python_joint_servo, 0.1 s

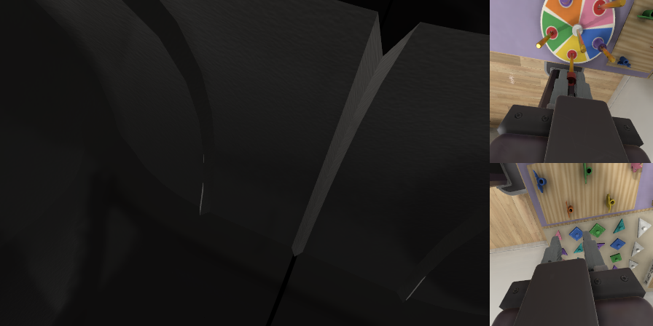R joints 13 18 58 95 1 8 -103, 339 -251 971, 0 0 -100, 100 1 0, 38. L joints -42 37 35 107 4 0 39, 278 -11 953, 0 0 -100, 0 -100 0, 16. Torso joints 882. Base. Camera 149 109 1469, 49 -16 -86, -31 -95 0
right.servo_j([0.219, 0.321, 1.020, 1.661, 0.009, 0.141, -1.804])
right.gripper.move(0.038)
left.servo_j([-0.741, 0.649, 0.610, 1.875, 0.063, 0.008, 0.677])
left.gripper.move(0.016)
torso.move(0.882)
base.move(0.000, 0.000, 0.000)

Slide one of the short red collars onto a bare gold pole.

left.servo_j([-0.740, 0.651, 0.634, 1.851, 0.069, 0.005, 0.672])
left.gripper.move(0.000)
